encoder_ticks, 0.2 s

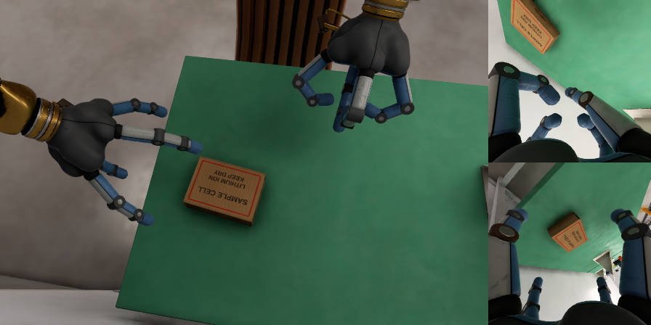R joints 62 64 -101 92 98 -67 -73, 637 -211 161, -8 58 -81, -11 80 59, 195, tips 0 -110 179, 109 0 179, 0 109 179, -109 0 179. L joints -17 -13 1 138 -4 -90 9, 533 124 204, 57 -10 -82, -81 8 -58, 15, tips 0 0 179, 34 0 132, 0 -34 133, -34 0 132. Torso joints 519. Base. Camera 832 14 708, -37 -9 -93, -16 99 -3
2754,2776,901,3096,3162,1280,1216,195,0,-110,179,109,0,179,0,109,179,-109,0,179,1849,1900,2056,3620,2007,1027,2153,15,0,0,179,34,0,132,0,-34,133,-34,0,132,519,0,0,2048

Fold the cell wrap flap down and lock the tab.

2754,2776,901,3096,3162,1280,1216,195,0,-109,179,109,0,179,0,110,179,-109,0,179,1849,1900,2056,3620,2007,1027,2153,69,0,52,190,60,0,167,0,-60,167,-60,0,167,519,0,0,2048
